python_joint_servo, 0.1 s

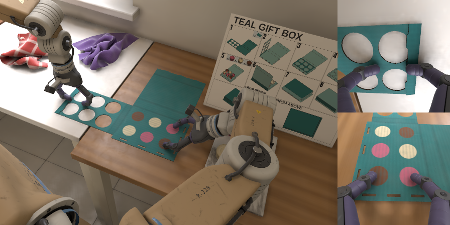R joints 77 21 -85 41 -71 38 101, 474 -135 16, -12 73 -68, 99 16 0, 60, tips 0 -38 146, 0 38 147. L joints 101 23 -118 94 -61 7 81, 416 197 2, 1 -7 -100, -17 98 -8, 40, tips 0 27 127, 0 -30 131. Torso joints 442. Base. Camera 17 -355 710, 58 30 -76, 53 -85 6
right.servo_j([1.350, 0.375, -1.479, 0.721, -1.233, 0.663, 1.767])
right.gripper.move(0.060)
right.move_thumb(0.000, -0.038, 0.146)
right.move_index(0.000, 0.038, 0.147)
left.servo_j([1.765, 0.407, -2.051, 1.642, -1.069, 0.124, 1.408])
left.gripper.move(0.040)
left.move_thumb(0.000, 0.027, 0.127)
left.move_index(0.000, -0.030, 0.131)
torso.move(0.442)
base.move(0.000, 0.000, 0.000)

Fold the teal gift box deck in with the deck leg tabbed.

right.servo_j([1.334, 0.368, -1.478, 0.722, -1.221, 0.643, 1.770])
right.gripper.move(0.066)
right.move_thumb(0.000, -0.042, 0.147)
right.move_index(0.000, 0.041, 0.148)
left.servo_j([1.770, 0.404, -2.047, 1.641, -1.074, 0.129, 1.412])
left.gripper.move(0.039)
left.move_thumb(0.000, 0.026, 0.130)
left.move_index(0.000, -0.030, 0.132)
